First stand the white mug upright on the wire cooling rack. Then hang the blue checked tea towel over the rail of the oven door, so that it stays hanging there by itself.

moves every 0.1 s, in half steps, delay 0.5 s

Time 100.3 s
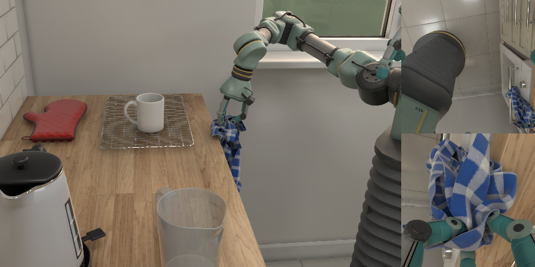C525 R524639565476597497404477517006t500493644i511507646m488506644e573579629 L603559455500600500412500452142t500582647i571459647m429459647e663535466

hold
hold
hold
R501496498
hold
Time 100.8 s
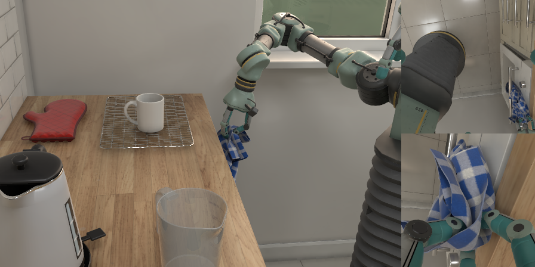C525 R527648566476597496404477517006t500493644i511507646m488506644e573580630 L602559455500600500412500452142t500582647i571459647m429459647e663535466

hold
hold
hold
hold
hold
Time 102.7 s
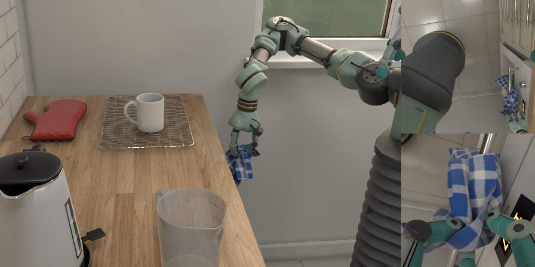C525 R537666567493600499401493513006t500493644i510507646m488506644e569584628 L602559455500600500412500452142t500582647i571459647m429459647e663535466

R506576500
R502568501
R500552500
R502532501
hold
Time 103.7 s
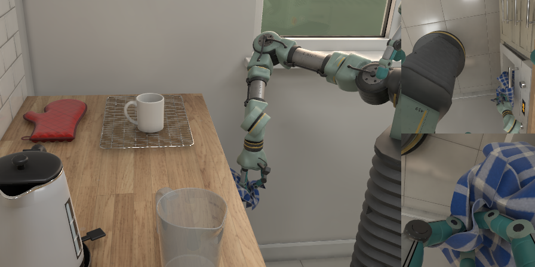C525 R547699568500600500401500513006t500493644i510507646m488506644e561595622 L602559455500600500412500452142t500582647i571459647m429459647e664535465

hold
hold
hold
hold
hold
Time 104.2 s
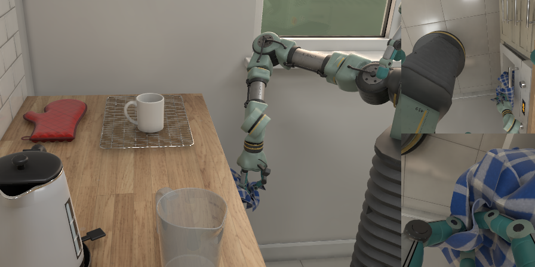C525 R547699568500600500401500513006t500493644i510507646m488506644e561596621 L602559455500600500412500452142t500582647i571459647m429459647e664535465

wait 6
Rt500510493i481488486m517491489
Rt500486501i504502497m496503499
Rt500466503i525514501m477514503
Rt500466502i530518501m472518502
Rt500471501i530518502m472517502
Rt500488500i517510500m487508500
Ri510506499
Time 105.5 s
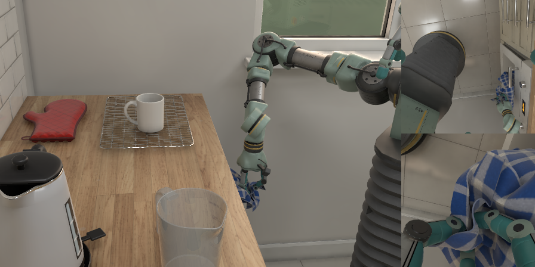C525 R547699568500600500401500513006t500493644i511507646m488506644e561596622 L602559455500600500412500452142t500582647i571459647m429459647e664535465

R502496501m501500500
R516492501501500498500
R536486505502500494500i503503500
R561476511501500490500i501503500
R578466519502500486500i497499501
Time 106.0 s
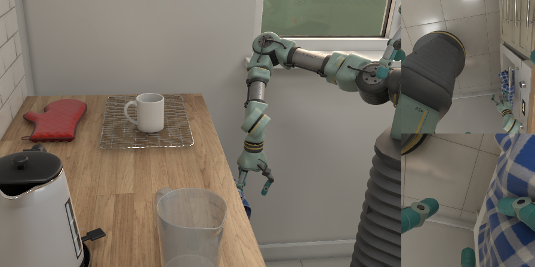C525 R547699568500600500401500513077t500454647i540522646m460523646e561596622 L603559455500600500412500452142t500582647i571459647m429459647e664535465

R583446531504500482500i496498501e533460527
R577428542503500478500i496497500
R565418546503500478500i497498500
R554418547503500478500
R542430539502500482500
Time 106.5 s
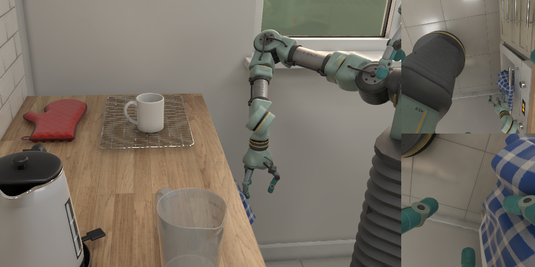C525 R554697569504600500401503512079t500454647i544526646m460523646e562594623 L602559455500600500412500452142t500582647i571459647m429459647e664535465

R532446531502500486500
R521466519501500492500
hold
hold
hold
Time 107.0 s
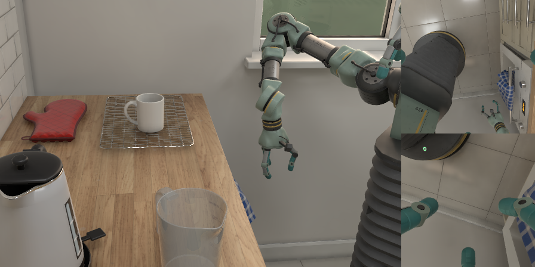C525 R569681579519598503402518513076t500454647i540523646m460523646e572581630 L603559455500600500412500452142t500582647i571459647m429459647e663535466

hold
hold
hold
hold
hold
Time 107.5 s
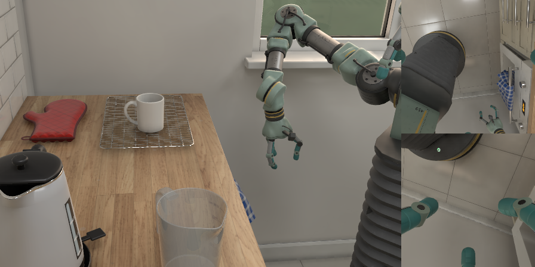C525 R572676582524597503404523513076t500454647i539523646m460523646e578575632 L603559455500600500412500452142t500582647i571459647m429459647e663535466

hold
hold
hold
R503498499
hold
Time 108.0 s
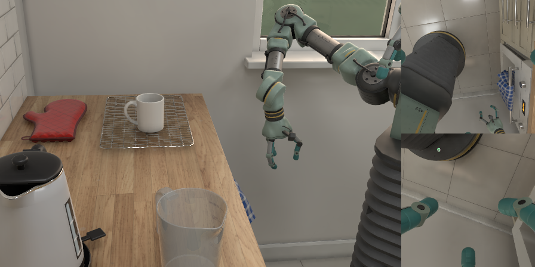C525 R572676582524597503404523513076t500454647i539523646m460523646e578575632 L602559455500600500412500452142t500582647i571459647m429459647e663535466

hold
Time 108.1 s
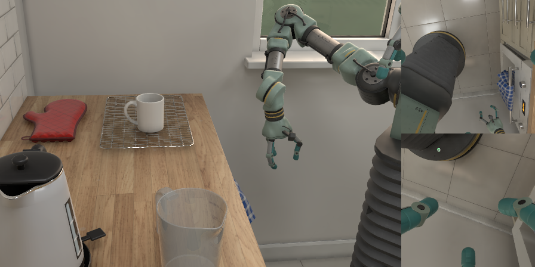C525 R572676582524597503404523513076t500454647i539523646m460523646e578575632 L602559455500600500412500452142t500582647i571459647m429459647e663535466

R502498501
hold
hold
hold
hold
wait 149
done
